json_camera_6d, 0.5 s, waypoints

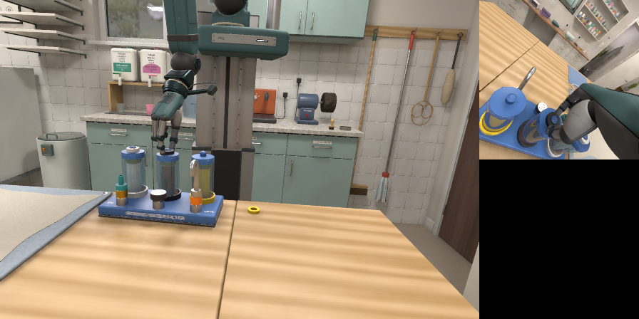R -180 -29 712, -5 96 26, -35 23 -91, 13, tips 15 28 124, 16 68 125, 7 43 70. Base. Camera 325, 5 -96 -26
{"arm": {"position": [-0.180, -0.029, 0.712], "rotation": [0.936, 0.137, -0.324, -0.348, 0.229, -0.909], "gripper": 0.013, "thumb": [0.015, 0.028, 0.124], "index": [0.016, 0.068, 0.125], "middle": [0.007, 0.043, 0.070]}, "base": [0.000, 0.000, 0.000]}

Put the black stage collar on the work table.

{"arm": {"position": [-0.181, -0.052, 0.700], "rotation": [0.936, 0.137, -0.324, -0.348, 0.230, -0.909], "gripper": 0.000, "thumb": [0.016, 0.037, 0.122], "index": [0.016, 0.058, 0.124], "middle": [0.007, 0.043, 0.064]}, "base": [0.000, 0.000, 0.000]}
